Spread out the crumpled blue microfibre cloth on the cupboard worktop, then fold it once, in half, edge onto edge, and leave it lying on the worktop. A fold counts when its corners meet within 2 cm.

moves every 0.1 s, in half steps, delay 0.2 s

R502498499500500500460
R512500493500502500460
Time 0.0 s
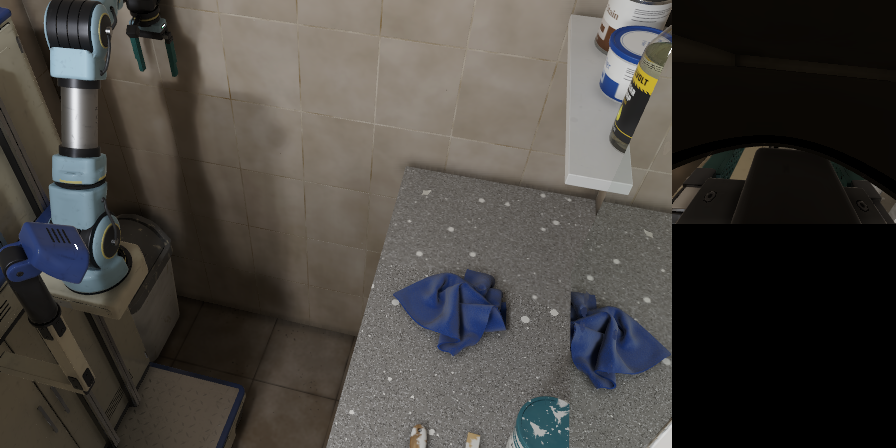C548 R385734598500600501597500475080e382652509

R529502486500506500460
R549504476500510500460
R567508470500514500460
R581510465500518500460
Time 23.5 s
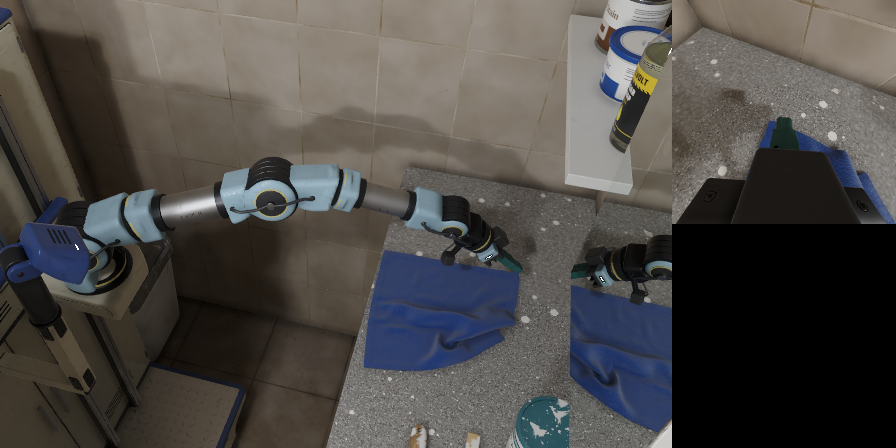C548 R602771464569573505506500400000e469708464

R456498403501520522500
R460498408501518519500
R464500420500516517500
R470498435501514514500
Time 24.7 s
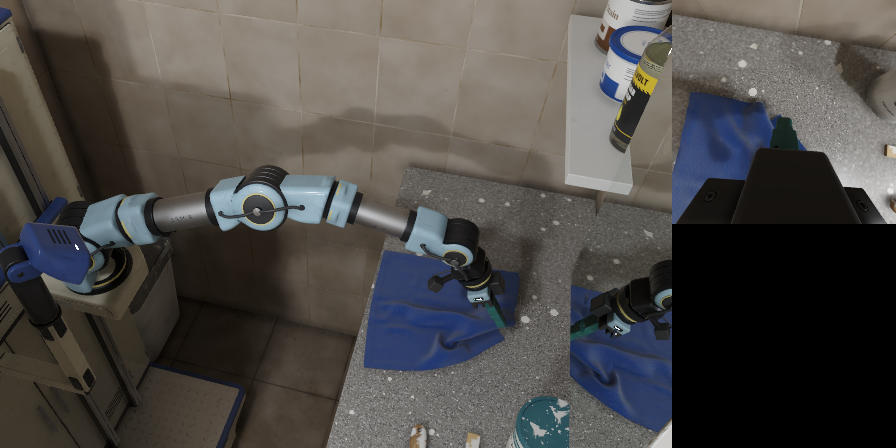C548 R587769429548587491482500402000e468705453

R494538495501500504500
R492548493502500506500
R492548493502500506500
R494540495501500504500
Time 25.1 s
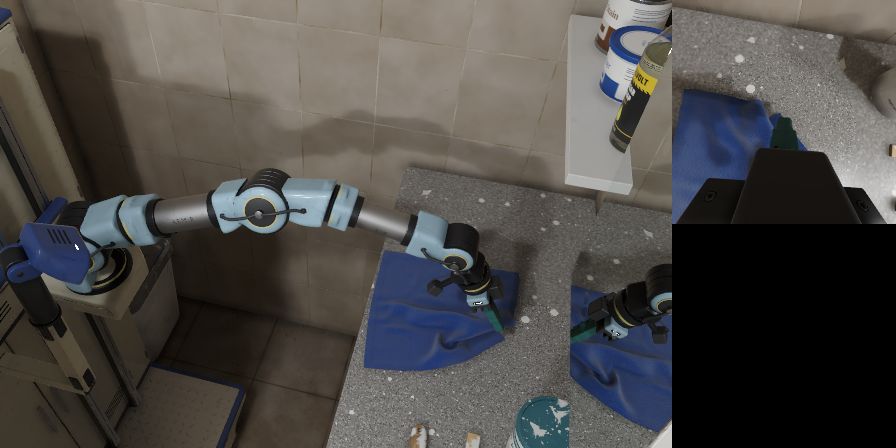C548 R586775428546589492482500402000e470709452

R498526497
R499516496500502500500
R499512488499506498500
R504504475498510497500
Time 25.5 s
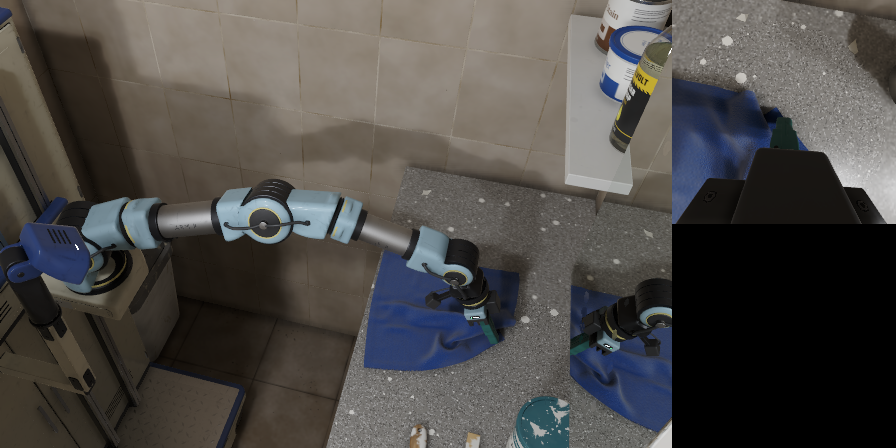C548 R585783427543590492482500402000e471713451

R506500464498514494500
R504500452497518492500
R504500448497522492500
R504500445496522491500
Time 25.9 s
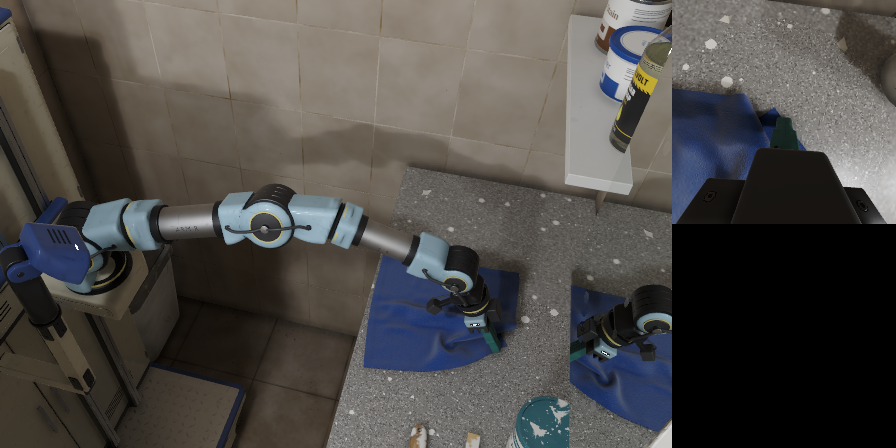C548 R587784421545588487473500404000e471715450

R501500447496522491500
R499500448497520492500
R497500452495518494500
R495500456495518494500
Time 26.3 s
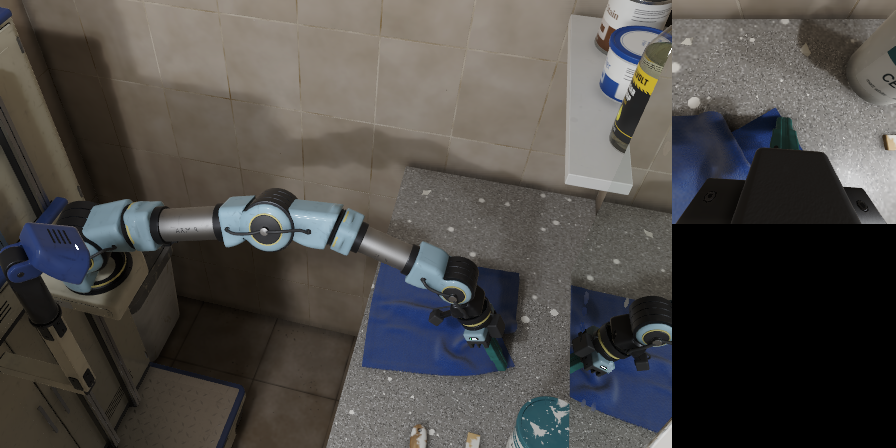C548 R587784410548585477458500409000e471717448

R494500462498516494500
R494498462498514494500
R495494466496512495500
R496484478498508497500
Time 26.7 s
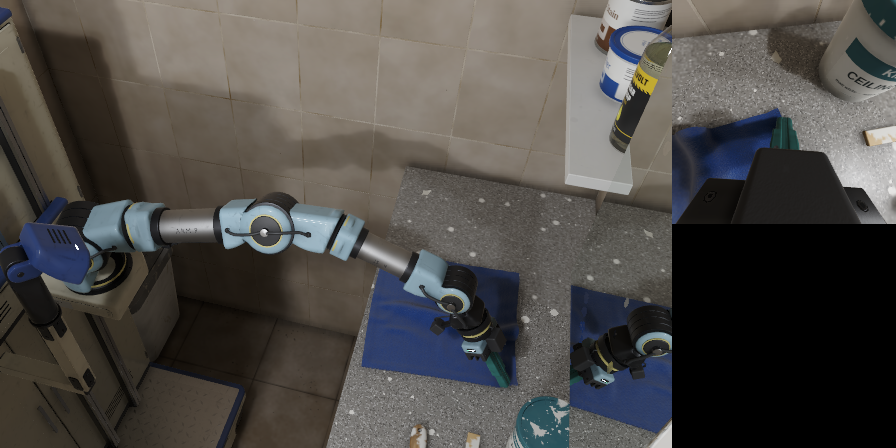C548 R587784401549582470447500415000e472717448

R499470488499504498500
R502458503498504497500
R505452514496504495500
R506454515496504495500
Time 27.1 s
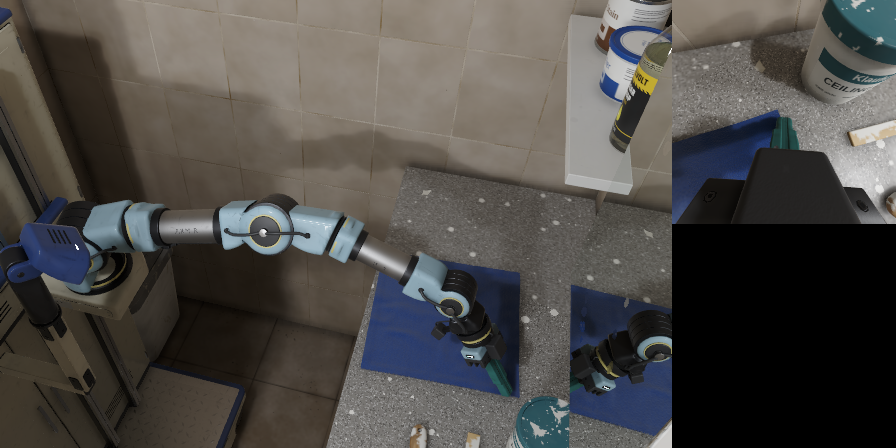C548 R587780397549581466443500418000e471716448

R505464511496504495500
R503478508
hold
hold
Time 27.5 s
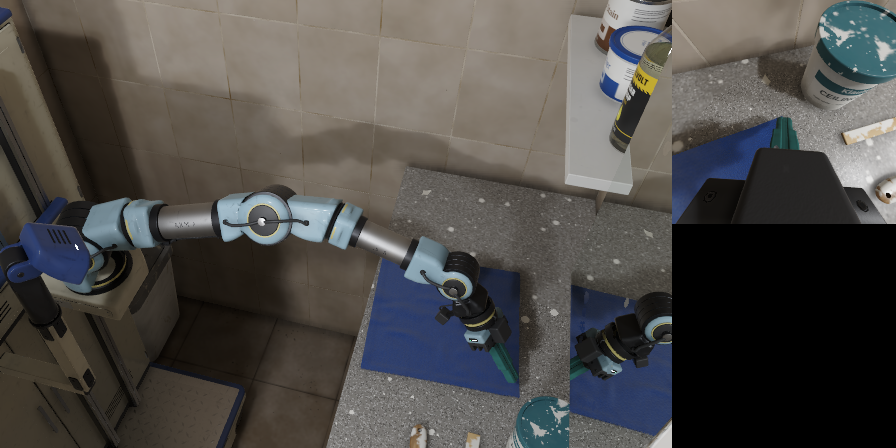C548 R588772400551578463441500420000e471713451

hold
R504512502499506498536
R510528503498512497500
R511536502495514496500
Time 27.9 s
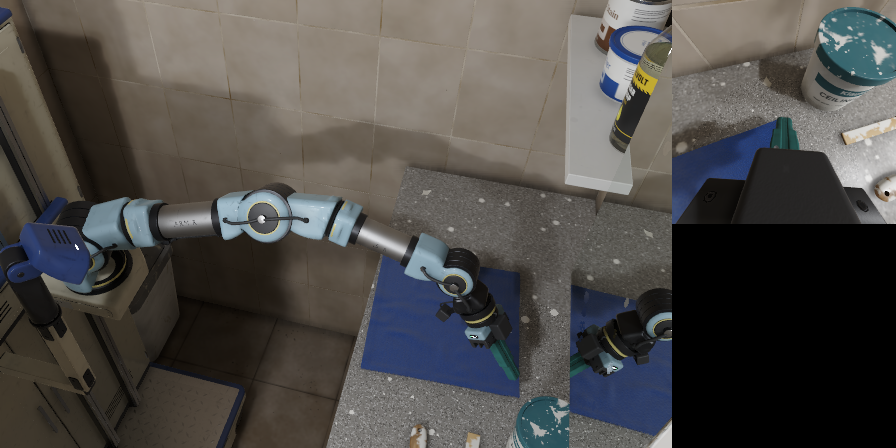C548 R588771400551578462440500420000e471714451

R510532500495514496500
R510530503496512495500
R506526501498508497500
R503522500499504498500
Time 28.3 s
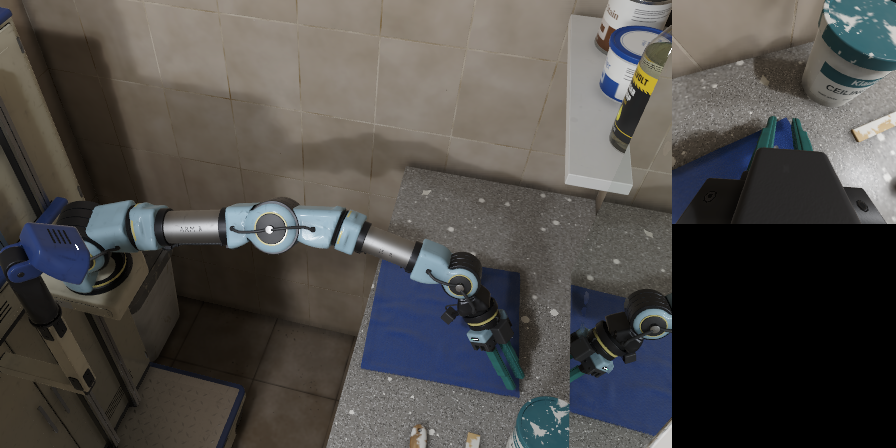C548 R591779401548575455432500427031e473726451

R499516498
R500508500
hold
R497500500
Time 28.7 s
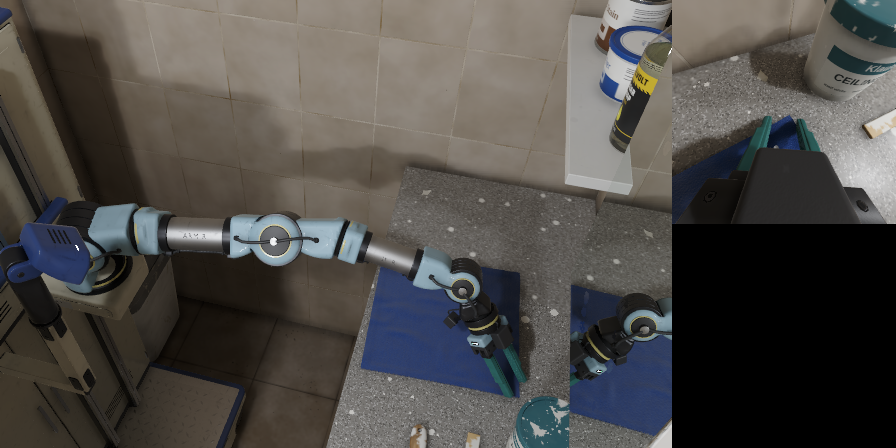C548 R592784401548574453430500429036e474730450

hold
hold
R499500498500500500490
R499500498500500500490
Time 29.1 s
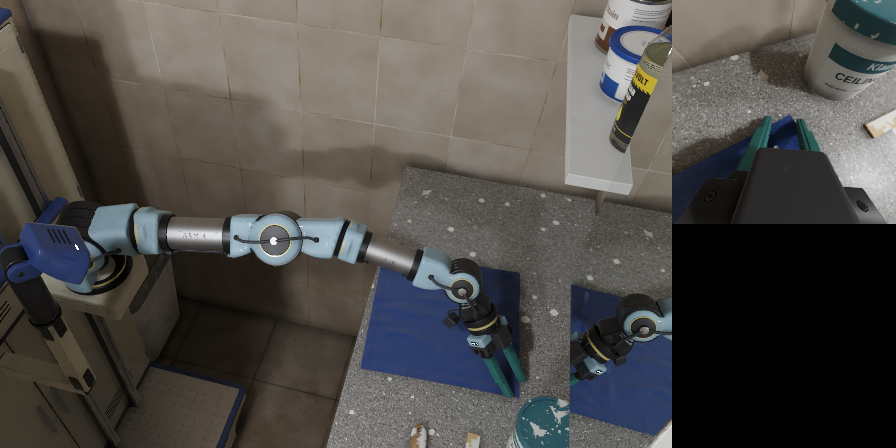C548 R592784401548574453430500429036e474730451

R497500500500500500490
R498500501500500500490
R498502501500500500490
R499500498500500500492
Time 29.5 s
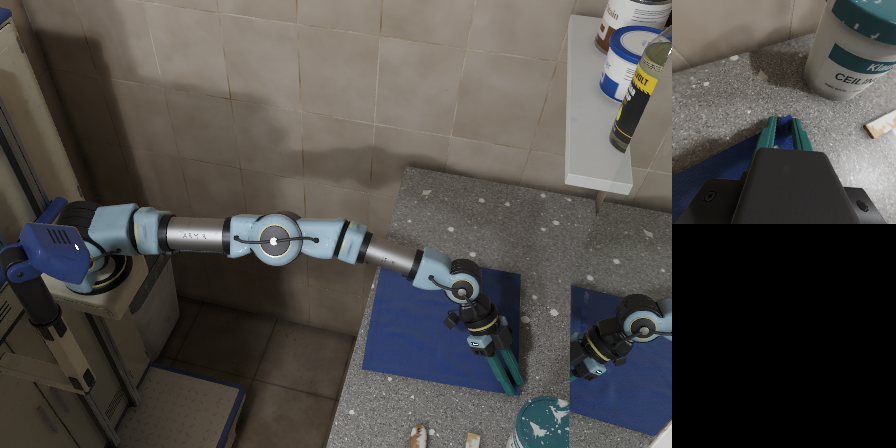C548 R592784401548574453430500429017e474730451

R497500500501500502494
hold
R499500498500500500500
hold
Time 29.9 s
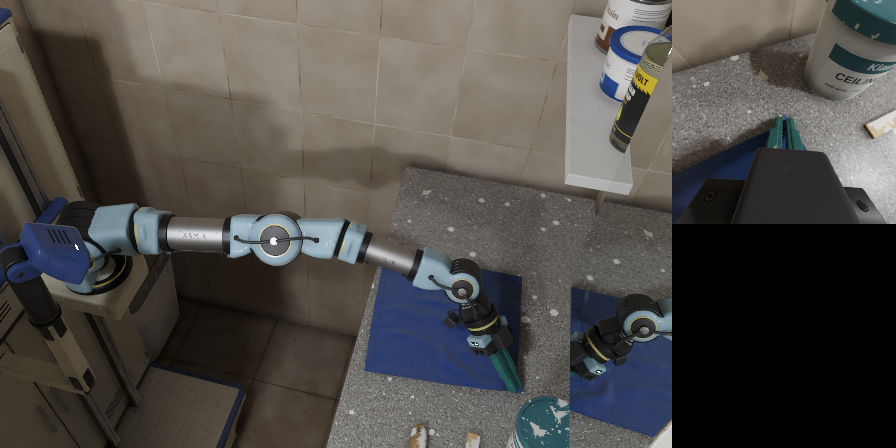C548 R592784401548574453430500429004e474730450

hold
R497500500500500500490
hold
hold
hold
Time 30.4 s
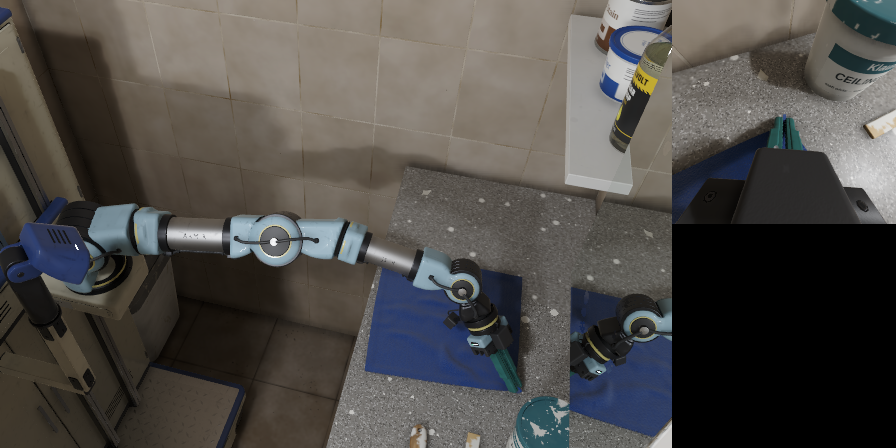C548 R592784401548574453430500428003e474730451

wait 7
R497498500
R493488500
R488474501
R487468502
R488472501
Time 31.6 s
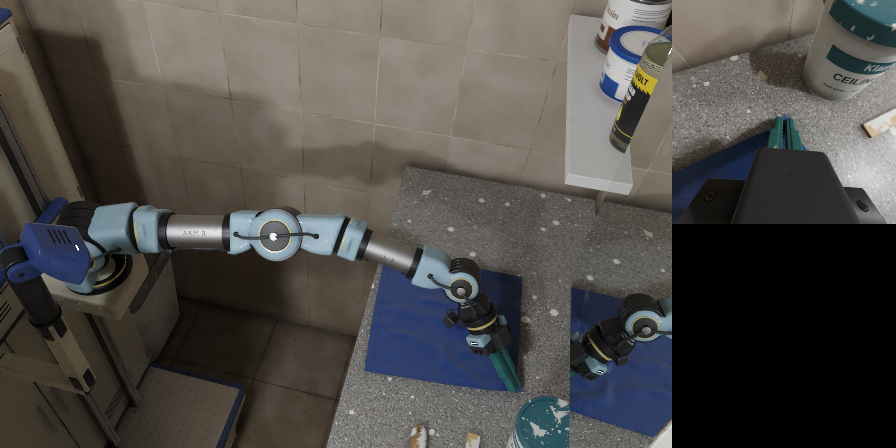C548 R591782401548574453430500428003e473726453

R493484500
R496492501
hold
hold
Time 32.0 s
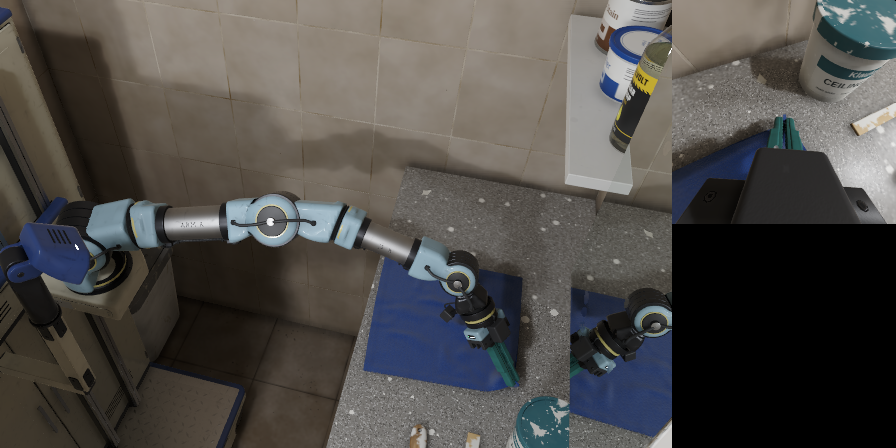C548 R589778401548574453430500428003e473721455

hold
R493488500500494500500
R485474503500488500500
R479462508501480502500
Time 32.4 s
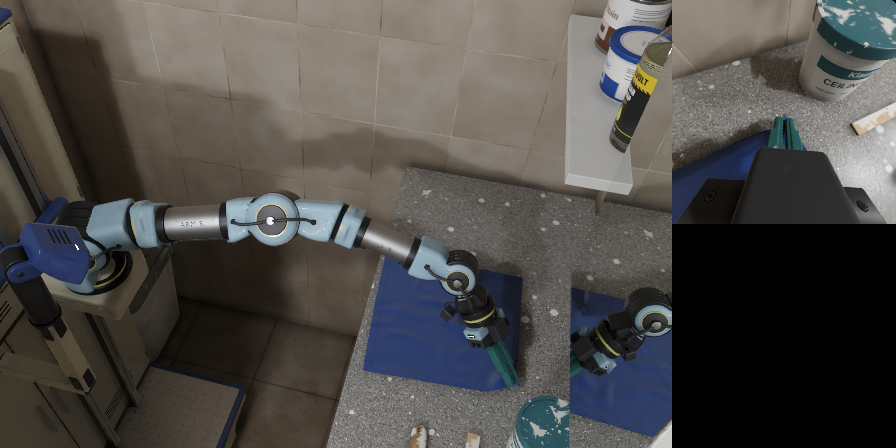C548 R589778401549574454431500427003e472719456

R474458509501476502500e474416509
R466456510501472502500e466408500
R459460512501468502500
R454464512501466502500
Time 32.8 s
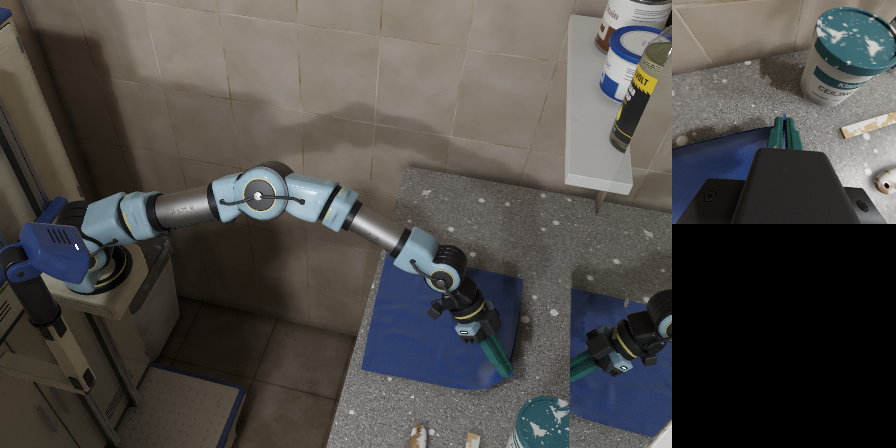C548 R583769403555575463445499417003e467700458

R453470514500468503500
R453476514500468503500
R455482513502466503500
R454486512502466503500
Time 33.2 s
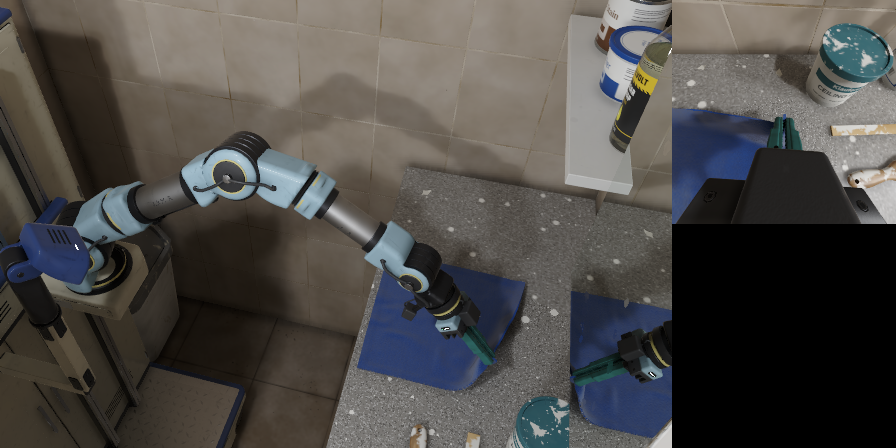C548 R574763406562575477467498406003e456682450

R452488513501466502500
R453490514501466502500
R454492512501466502500
R452496513501466502500
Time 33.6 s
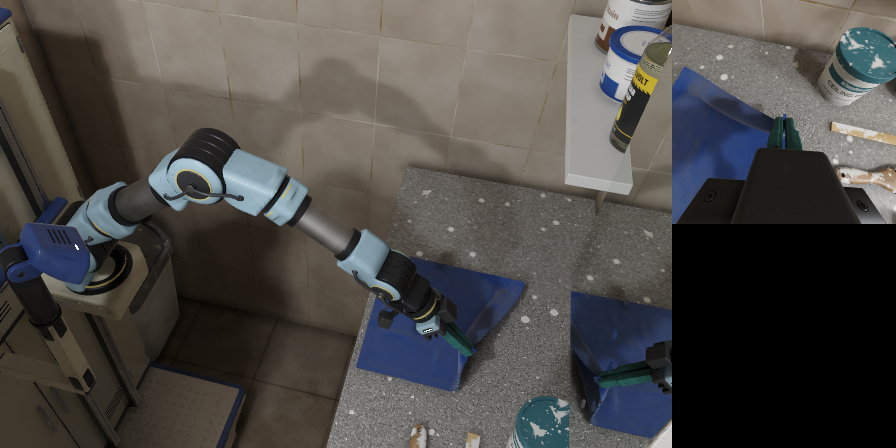C548 R563761408564576493491498400003e445672435

R453498514501468502500
R455500513501468502500
R454506512502466503500
R451508511502466503500
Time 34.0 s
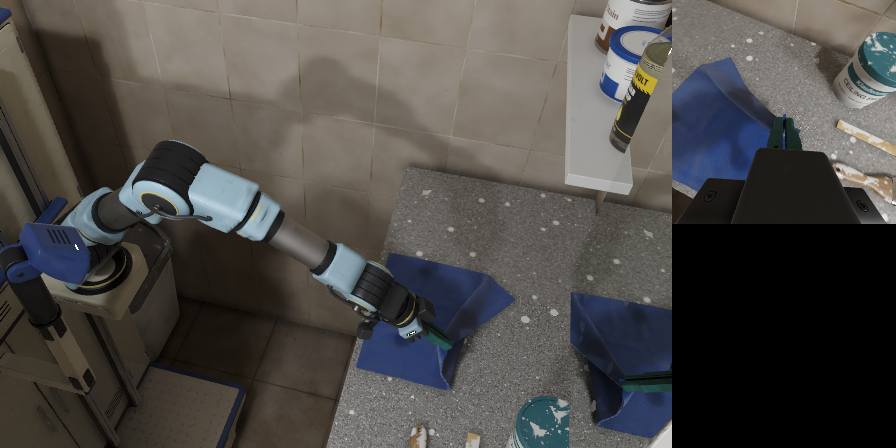C548 R554760411563577508516498401003e436668422

R452510513501466502500e474502457
R454516512501466502500e481504467
R454520512501466502500e485506473
R455522513501468502500e489506478
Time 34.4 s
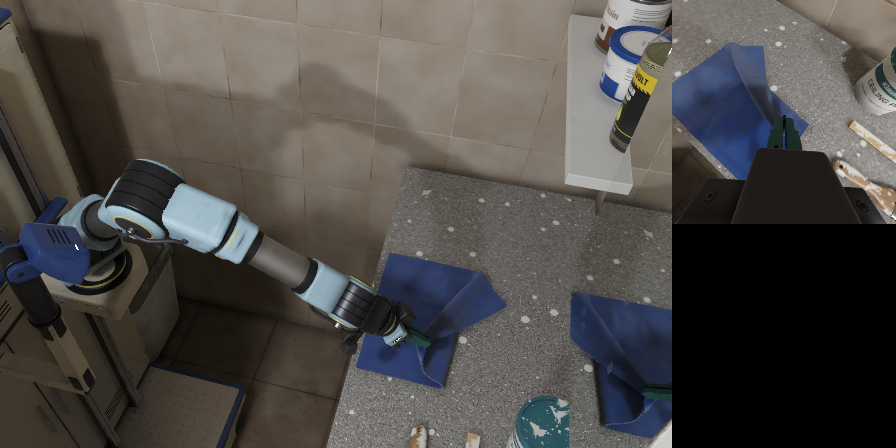C548 R543763414558578524540499408003e430669413

R459524512501472502500e494508482
R464528509500476503500e501510487
R469532508498478501500e506510491
R470538507500480500500e510514493
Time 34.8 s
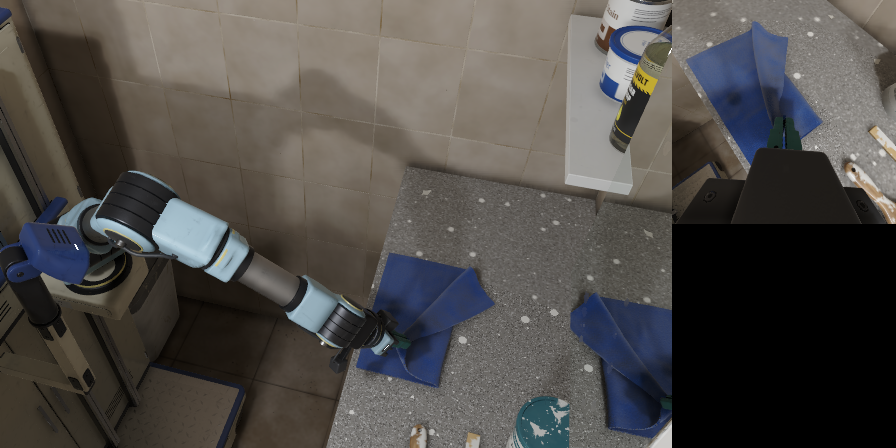C548 R534769416550579536559500419003e428670408

R473544507501480502500e515518494
R479540505501484502500e518516497
R486530505500490500500e515510504
R492516503
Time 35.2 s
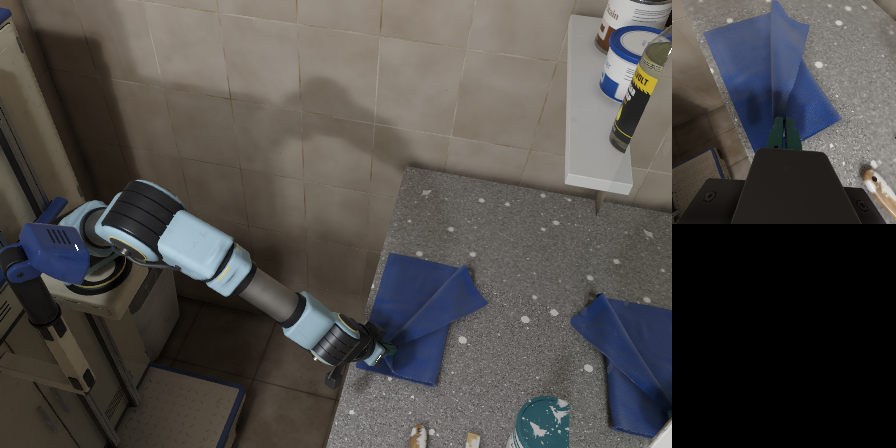C548 R529778417544579543569500428003e431674407

R496504501
hold
R498498501500498500500
hold
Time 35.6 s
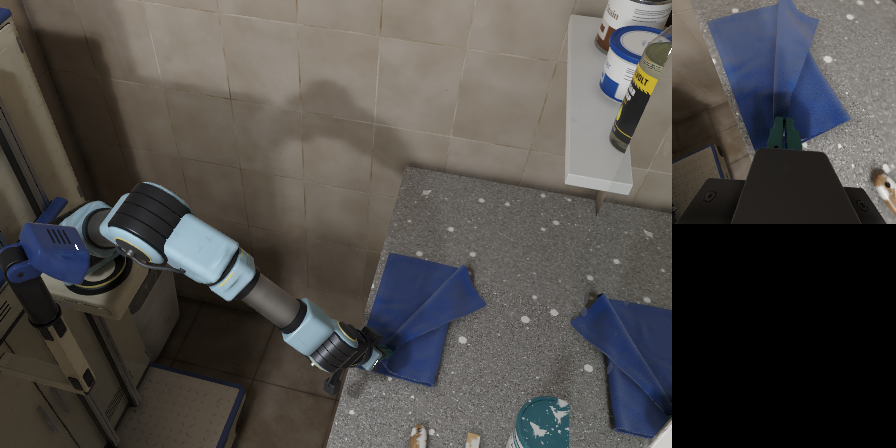C548 R528780418544579543570500429003e432674408

R500496500
R500480500e502488516
R500462500e502476533
R503448500e500470544
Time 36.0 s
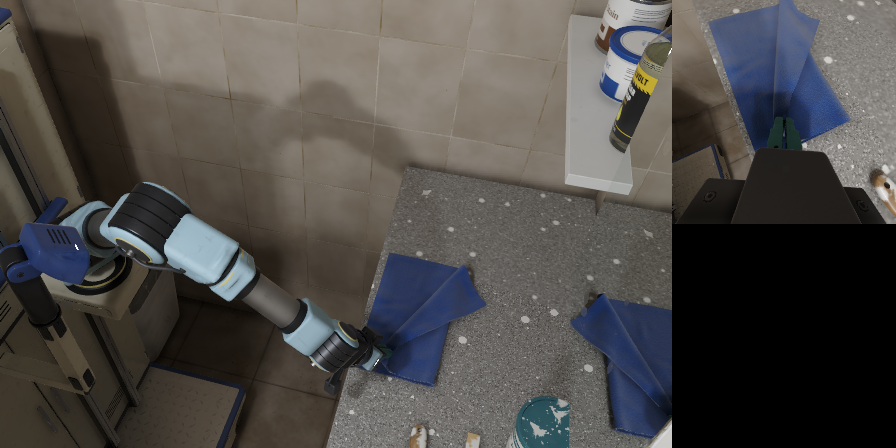C548 R528779418544579544571500429003e432673409

R502446499e496472538
R493476500
R483516500e500500503
R482538499e508508501
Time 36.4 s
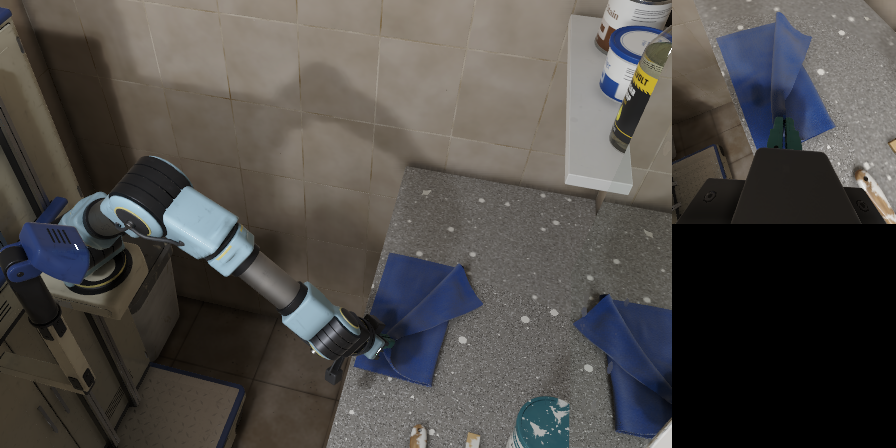C548 R528770418543579543571500429003e431668416

R487542499
R490536500
R492528499
R496514498
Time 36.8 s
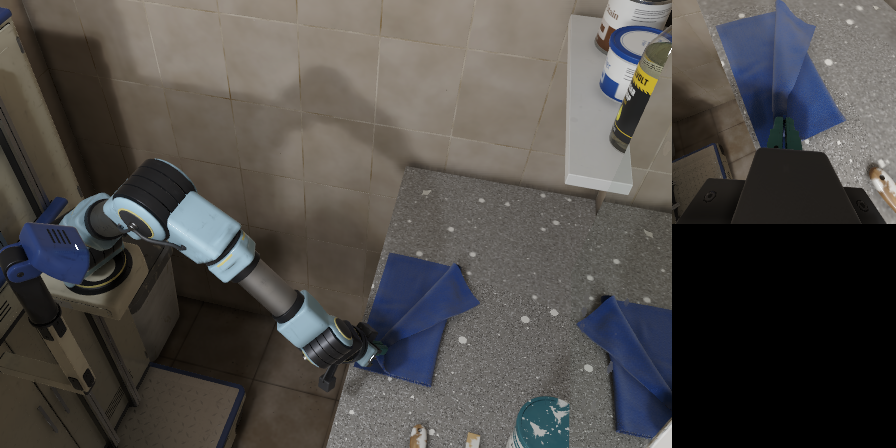C548 R525779418543579544571500430003e433671415

hold
hold
hold
R498500501500500500540
R498498501500500500540
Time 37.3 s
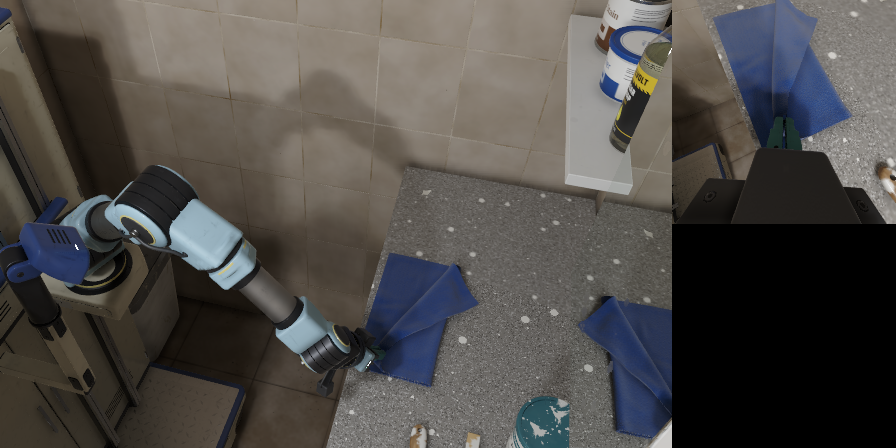C548 R525781417544579544571500429003e433671414

R500498500500500500538
hold
hold
hold
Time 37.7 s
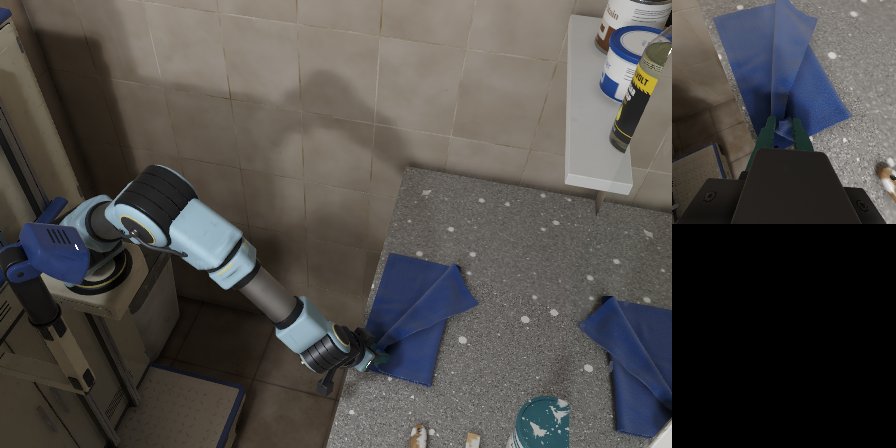C548 R525781417544579544571500429033e434671414

R497498500
hold
hold
hold
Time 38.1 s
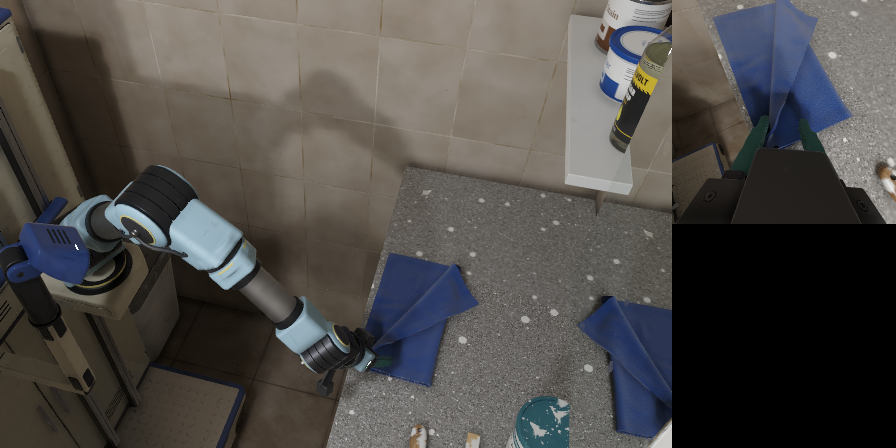C548 R525781417544579544571500429044e433671414

R500488500
R500468500
R508458507498504501500
R522460516499514506500
R538472524499522508500
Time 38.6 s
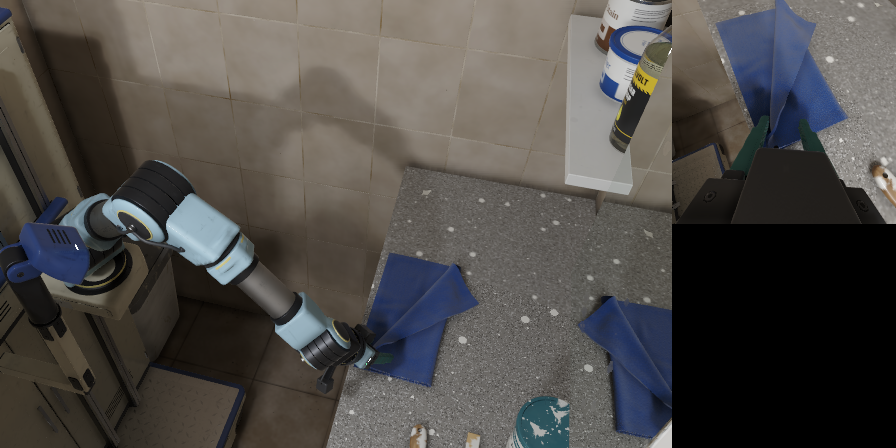C548 R525775418544579543570500429044e432669416

R548486532497528510500
R553496538495532511500
R556498539495532511500
R556500539497534512500
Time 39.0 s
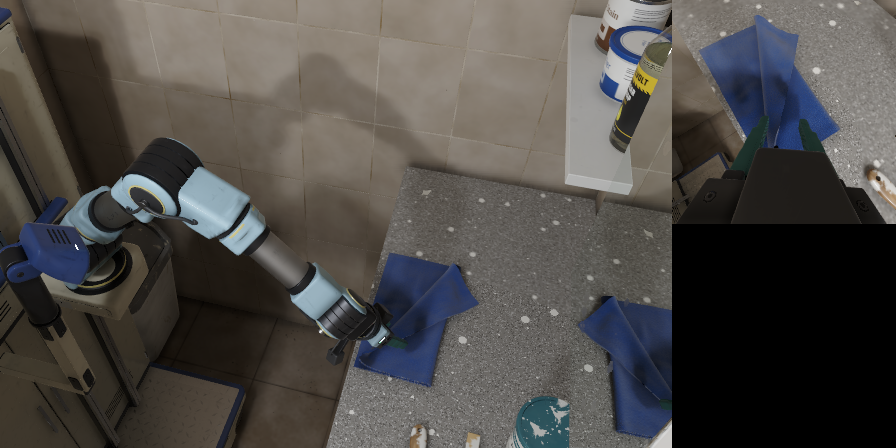C548 R535772425545583532554503416044e437667428

R553502535497534512500
R554500540495534511500
R553500535495532511500
R556500539498534511500
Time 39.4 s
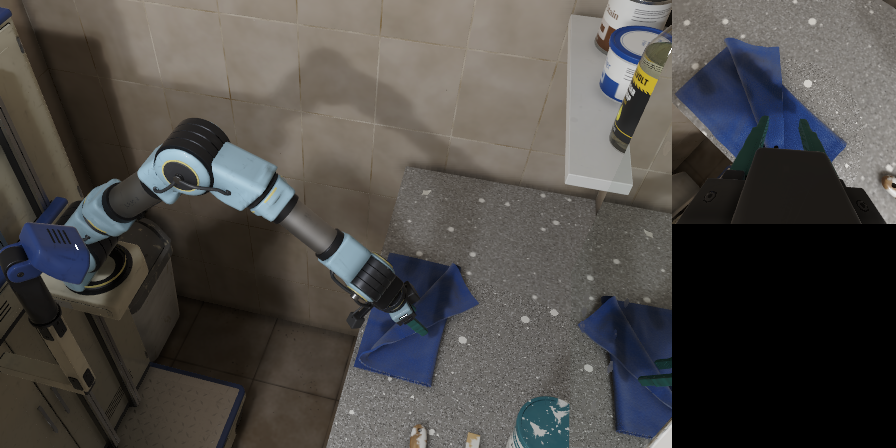C548 R548772433544588519531505405044e445670443

R552500536498534511500
R553500538495534511500
R552500536495534511500
R551498539495532511500
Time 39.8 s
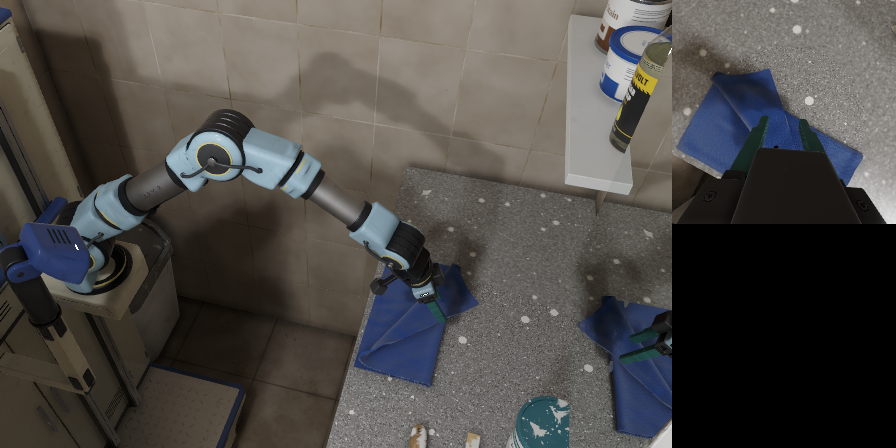C548 R560772442539592507506505400044e454679459

R550498535497532510500
R544500532497528510500
R536500526498524507500
R528498521498518504500
